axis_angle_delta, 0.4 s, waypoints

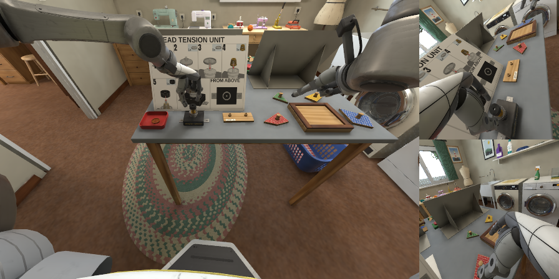R 565 -260 980, 61 35 -71, 49 -87 0, 50, tips 11 5 134, 16 97 136, 6 47 80, -11 43 71. L 605 112 899, 0 0 -100, -76 65 0, 25, tips 14 -22 134, 16 -80 135, 7 -47 72, -11 -45 64. Base. Head 5 46. Camera 135 6 1180, 69 6 -72, 8 -100 0

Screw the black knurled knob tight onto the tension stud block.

right position: 0.0 0.0 0.0; gripper: 5.0; thumb: 0.0 0.0 0.0; index: 0.0 0.0 0.0; middle: 0.0 0.0 0.0; ring: 0.0 0.0 0.0
left position: -3.0 2.8 6.5; rotation: -0.14 -0.99 0.00 16.3; gripper: 5.0; thumb: -0.3 1.8 0.0; index: 0.0 -1.8 0.0; middle: -0.1 0.1 0.8; ring: 0.0 0.1 0.6
base: 0.0 0.0 0.0
